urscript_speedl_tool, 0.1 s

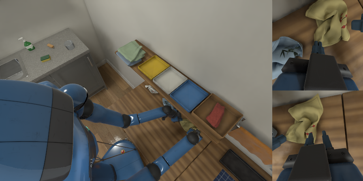R 366 1083 276, 41 84 36, 66 0 -75, 32. L 276 1108 399, 58 81 -3, -5 0 -100, 2. Base. Camera 1138, -7 84 54, 100 9 0

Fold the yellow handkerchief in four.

speedl(in_tool([-0.016, -0.034, -0.007, 0.05, 0.00, -0.07]), a=5) # right
rq_move(168) # right
speedl(in_tool([0.000, 0.000, 0.000, 0.00, 0.00, 0.00]), a=5) # left
rq_move(254) # left
set_base([0.000, 0.000, 0.00])
